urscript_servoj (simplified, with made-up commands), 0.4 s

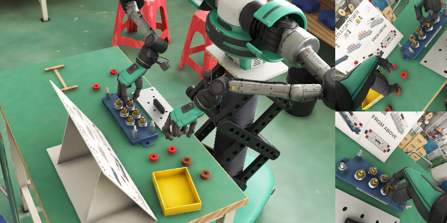R joints 80 35 -92 120 35 -85 88, 449 -25 64, 0 0 -100, 100 0 0, 9, tips 15 33 124, 24 58 125, 6 57 125, -10 42 56, -22 42 51. L joints 102 90 -110 138 55 -48 40, 400 240 92, 0 0 -100, -94 34 0, 41, tips 15 -19 124, 23 -75 125, 6 -75 125, -10 -40 66, -21 -40 59. Torso joints 244. Base. Camera 997 1161 1053, -40 -67 -62, -88 48 5
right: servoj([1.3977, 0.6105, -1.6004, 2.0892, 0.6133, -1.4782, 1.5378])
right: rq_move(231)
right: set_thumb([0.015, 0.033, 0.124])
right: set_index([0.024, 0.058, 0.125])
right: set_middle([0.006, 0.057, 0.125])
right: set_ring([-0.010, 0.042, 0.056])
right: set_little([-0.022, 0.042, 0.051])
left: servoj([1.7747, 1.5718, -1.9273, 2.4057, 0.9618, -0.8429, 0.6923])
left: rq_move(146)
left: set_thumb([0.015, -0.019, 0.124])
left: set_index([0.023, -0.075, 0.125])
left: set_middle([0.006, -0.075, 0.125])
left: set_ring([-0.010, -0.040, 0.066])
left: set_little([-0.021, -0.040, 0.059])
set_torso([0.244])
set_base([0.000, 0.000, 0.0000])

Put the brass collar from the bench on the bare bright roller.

right: servoj([1.3938, 0.6128, -1.6033, 2.0902, 0.6068, -1.4751, 1.5397])
right: rq_move(255)
right: set_thumb([0.016, 0.044, 0.121])
right: set_index([0.023, 0.052, 0.123])
right: set_middle([0.006, 0.052, 0.123])
right: set_ring([-0.011, 0.042, 0.057])
left: rq_move(145)
left: set_little([-0.021, -0.039, 0.058])
